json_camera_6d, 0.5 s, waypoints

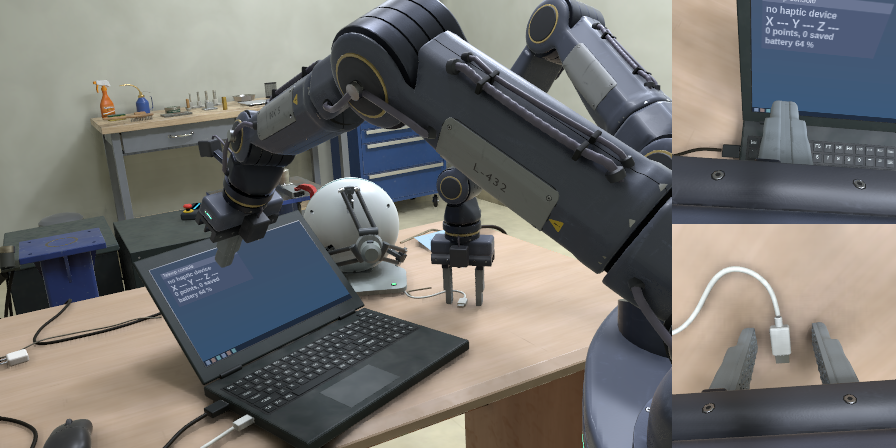R 244 140 1251, 8 96 27, 93 2 -36, 45. L -165 49 974, -34 70 63, 70 -25 66, 0. Camera 1262, -8 -96 -27
{"right": {"position": [0.244, 0.140, 1.251], "rotation": [0.350, -0.284, 0.892, 0.933, 0.020, -0.360], "gripper": 0.045}, "left": {"position": [-0.165, 0.049, 0.974], "rotation": [-0.625, -0.665, 0.409, 0.704, -0.253, 0.664], "gripper": 0.000}}

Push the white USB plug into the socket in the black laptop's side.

{"right": {"position": [0.244, 0.140, 1.251], "rotation": [0.350, -0.287, 0.891, 0.933, 0.019, -0.360], "gripper": 0.001}, "left": {"position": [-0.165, 0.049, 0.975], "rotation": [-0.625, -0.665, 0.410, 0.704, -0.253, 0.664], "gripper": 0.000}}
